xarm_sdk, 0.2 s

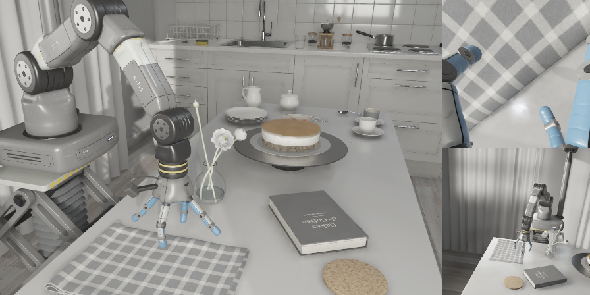R 427 -152 33, -1 -5 -100, 0 100 -5, 91, tips 0 -55 123, 92 0 112, 0 50 123, -96 0 109. Camera 741 -825 501, -28 89 -36, 96 30 0
arm.set_servo_cartesian([427.5, -151.7, 33.0, -177.2, -0.5, 179.8])
arm.set_gripper_position(613)
arm.move_thumb(0.0, -54.7, 123.4)
arm.move_index(92.3, 0.0, 111.9)
arm.move_middle(0.0, 49.7, 123.2)
arm.move_ring(-96.2, 0.0, 108.6)

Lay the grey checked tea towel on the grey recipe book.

arm.set_servo_cartesian([427.4, -151.8, 23.9, -177.2, -0.4, 179.8])
arm.set_gripper_position(502)
arm.move_thumb(0.0, -47.7, 123.4)
arm.move_index(95.8, 0.0, 108.4)
arm.move_middle(0.0, 37.7, 123.1)
arm.move_ring(-96.5, 0.0, 108.4)
